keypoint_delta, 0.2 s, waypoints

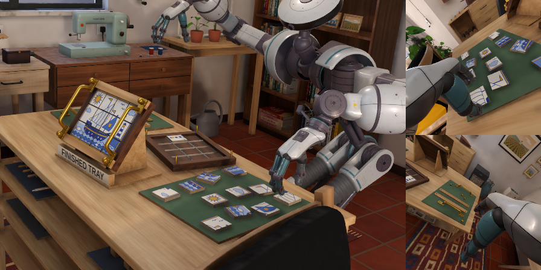R -103 399 2404, 0 100 0, -84 0 -55, 119, tips 21 -14 152, 30 130 154, 6 130 155. L 294 632 1470, 0 100 0, 74 0 67, 71, tips 21 -12 153, 30 -104 155, 6 -104 154. Base. Camera 693, 2 32 95, 100 -8 0

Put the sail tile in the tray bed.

R499500500t500500500i500500500 L501525501504499504497499498t500500500i500500500m500500500 B500500500
